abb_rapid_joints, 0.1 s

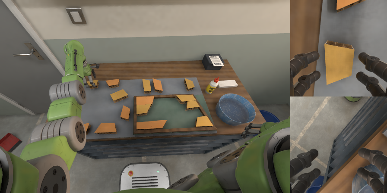R joints 66 -35 96 53 116 153 8, 229 -528 109, 0 0 -100, 75 66 0, 64, tips 18 -40 147, 18 40 147, -18 40 147, -18 -40 146. L joints 13 52 17 25 38 -115 33, 676 339 60, 0 0 -100, -99 -14 0, 62, tips 18 39 147, 18 -39 147, -18 -39 147, -18 39 146. Torso joints 747. Base. Head -3 56. Camera 104 -4 702, 55 -3 -83, -5 -100 0
T_ROB_R: MoveAbsJ [66.2,-34.8,96.4,53.0,115.9,152.9,8.4], vmax, fine, tool0;
T_ROB_R: g_MoveTo 63.8;
T_ROB_R: Set_thumb [18.4,-40.2,146.8];
T_ROB_R: Set_index [18.4,39.6,146.6];
T_ROB_R: Set_middle [-18.4,39.6,146.6];
T_ROB_R: Set_ring [-18.4,-39.9,146.4];
T_ROB_L: MoveAbsJ [13.4,52.4,17.1,24.8,38.3,-115.4,33.3], vmax, fine, tool0;
T_ROB_L: g_MoveTo 62.3;
T_ROB_L: Set_thumb [18.4,39.2,146.6];
T_ROB_L: Set_index [18.4,-39.1,146.6];
T_ROB_L: Set_middle [-18.4,-39.1,146.7];
T_ROB_L: Set_ring [-18.4,39.1,146.5];
Set_torso [747.4];
Set_base [0.0,0.0,0.0];
Set_head [-2.6,56.1];

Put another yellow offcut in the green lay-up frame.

T_ROB_R: g_MoveTo 64.0;
T_ROB_R: Set_thumb [18.4,-40.2,146.9];
T_ROB_R: Set_index [18.4,39.5,146.8];
T_ROB_R: Set_middle [-18.4,39.5,146.8];
T_ROB_R: Set_ring [-18.4,-40.0,145.8];
T_ROB_L: MoveAbsJ [13.4,52.8,15.1,24.7,37.0,-112.9,31.9], vmax, fine, tool0;
T_ROB_L: g_MoveTo 57.1;
T_ROB_L: Set_thumb [18.4,37.2,146.6];
T_ROB_L: Set_index [18.4,-36.1,146.6];
T_ROB_L: Set_middle [-18.4,-36.1,146.7];
T_ROB_L: Set_ring [-18.4,36.1,146.4];
Set_base [0.0,0.1,0.0];
